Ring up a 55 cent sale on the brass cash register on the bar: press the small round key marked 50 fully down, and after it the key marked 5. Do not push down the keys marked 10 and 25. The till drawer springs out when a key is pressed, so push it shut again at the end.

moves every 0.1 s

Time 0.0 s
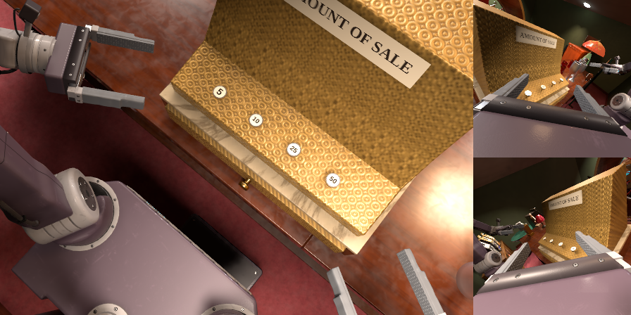C576 R546662253472520594594526523110e516612207 L459666330596525491496478402110e413609291

L500500500500500500478
L507502497501500501500
L517505492502501503460
L529508486502502506464
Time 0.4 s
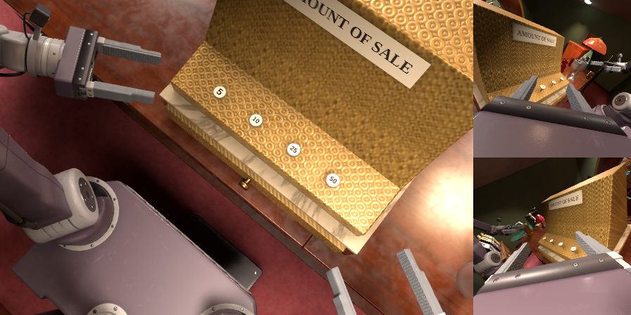C576 R546662253472520594594526523110e516612206 L464668328596528490496480402066e415609289

L539511482503502508472
L545514479504503509500
L546515478504503510479
L545515479505503510500
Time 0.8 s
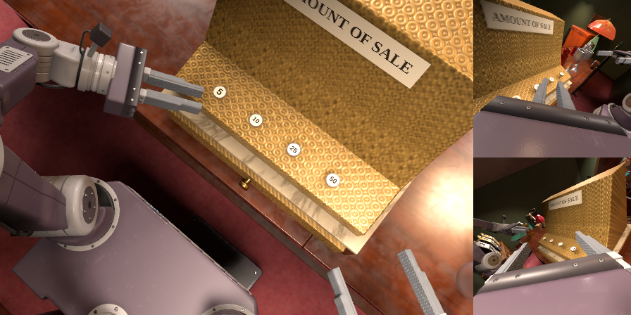C576 R546662253472520594594526523110e516612206 L484674319590541488494484401022e420607279

L545515479505502509478
L545515479504502509500
L544516479504502509500
L544516480505502509500
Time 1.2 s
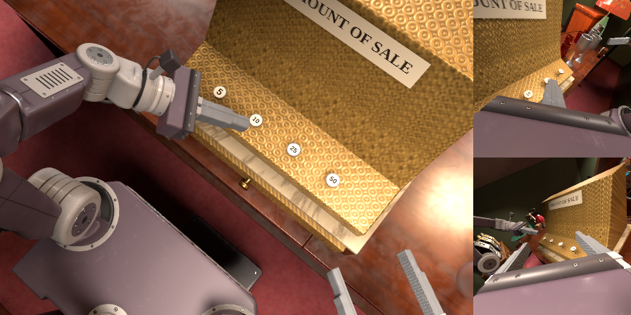C576 R546662252472520594594526523110e516612207 L503681310583554487492489401000e420607275

L544516480505502509500
L545516480504503509500
L545517480504503509500
L545518480504502509500
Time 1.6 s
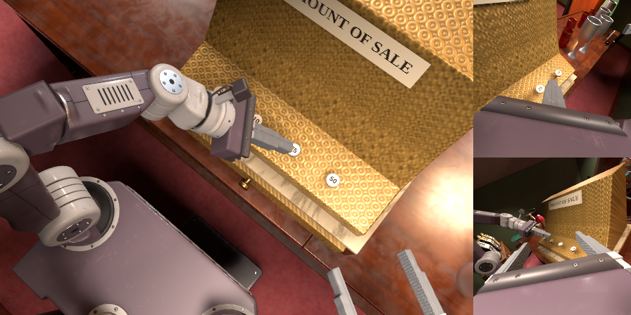C576 R546662253472520594594526523110e516612206 L523689302574567487488494401000e427608280

L544518480504502509500
L543519480505503508500
L542521481505503508500
L535524484504502507500
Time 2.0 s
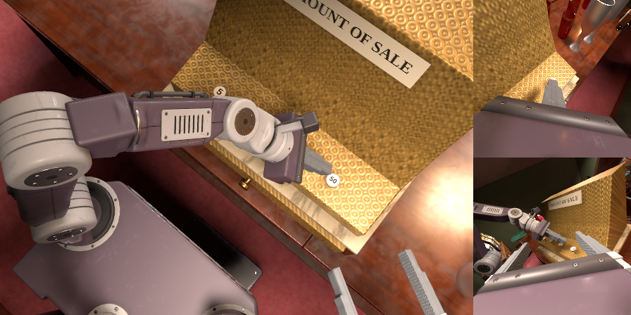C576 R547662253472520594594526523110e516612206 L541698294563577489485499401000e444612284

L525526489503502506500
L513525494502501504500
L504524498
L499519500
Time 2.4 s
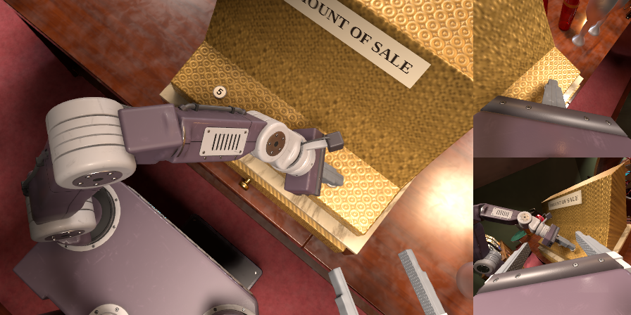C576 R547662253472520594594526523110e516612207 L547709291559580491484500401000e455617284

L498512501
L498509501
L498509501
L498508501
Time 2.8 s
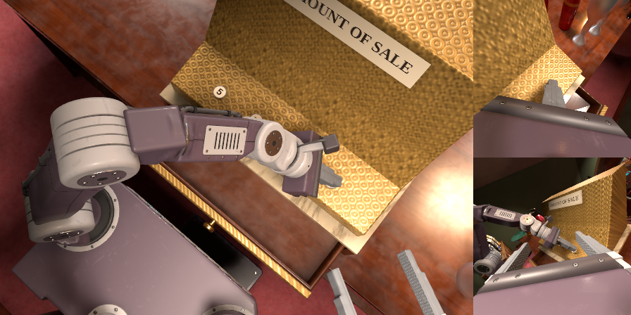C576 R546662252472520594594526523110e516612206 L547711291560579491484501401000e457618285

hold
hold
hold
L498506501
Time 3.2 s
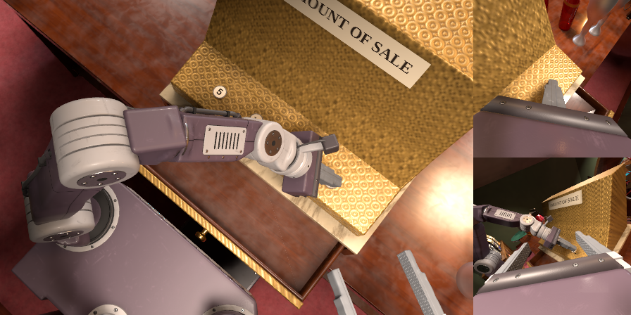C576 R546662252472520594594526523110e516612206 L547711291560579491484501401000e457618285

L498495501
L496482502
L486473512500497501500
L473473523500494501500
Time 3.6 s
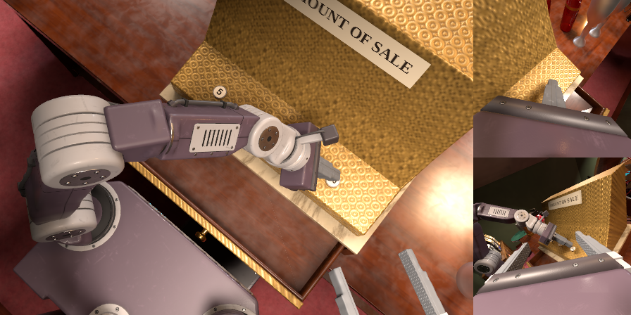C576 R547662253472520594594526523110e516612207 L543703295559580492487500401000e452615284

L462480532500493501500
L457489536500492502500
L456496538500492502500
L456499539500492502500
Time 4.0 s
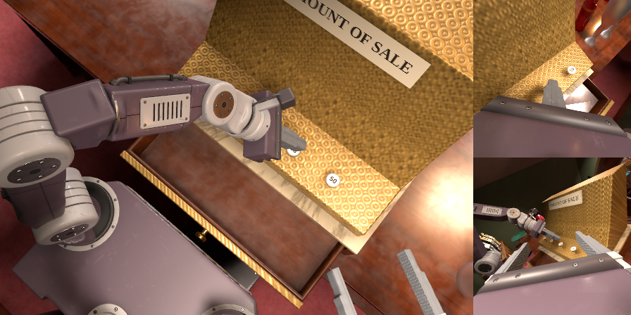C576 R546662253472520594594526523110e516612207 L525699309559581498497500400000e439610284

L455500539500492502500
L454500539500492502500
L454501539500492502500
L454502539501491502500
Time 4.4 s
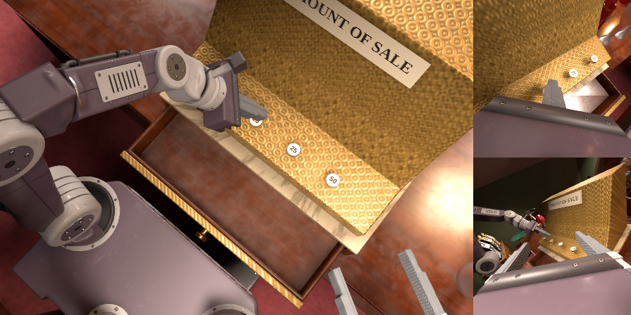C576 R546662253472520594594526523110e516612206 L507698325558581504509499400000e430608284

L455504538501491502500
L457507537500492502500
L464513530500493502500
L475519522501494502500
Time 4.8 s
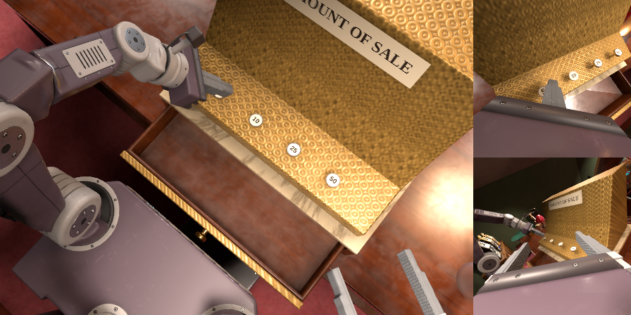C576 R546662253472520594594526523110e516612206 L491702338556582511519499402000e427608286

L486522512501496502500
L494522505
L498516501
L499510500500500501500
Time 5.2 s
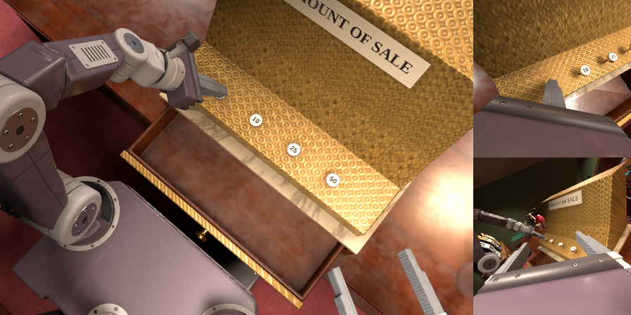C576 R546662253472520594594526523110e516612206 L488710340555583512522500402000e429609291

L499507500
L499507500
L499505500
hold
